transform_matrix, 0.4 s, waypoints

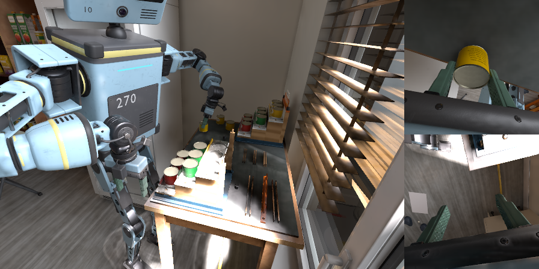R 298 -247 108, 0 1 -100, 97 25 0, 77. L 184 402 54, -28 -13 -95, 42 -91 0, 53. Base. Camera 720 -542 551, -44 77 -46, 86 51 2
right matrix: -0.249 0.968 -0.002 0.298 0.968 0.249 0.006 -0.247 0.007 -0.001 -1.000 0.108; gripper: 0.077
left matrix: 0.865 0.418 -0.277 0.184 0.398 -0.908 -0.129 0.402 -0.305 0.002 -0.952 0.054; gripper: 0.053
base: 0.000 0.000 0.000

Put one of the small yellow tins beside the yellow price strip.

right matrix: -0.249 0.968 -0.002 0.298 0.968 0.249 0.006 -0.247 0.007 0.000 -1.000 0.108
left matrix: 0.865 0.418 -0.277 0.183 0.398 -0.908 -0.130 0.402 -0.305 0.002 -0.952 0.087; gripper: 0.043
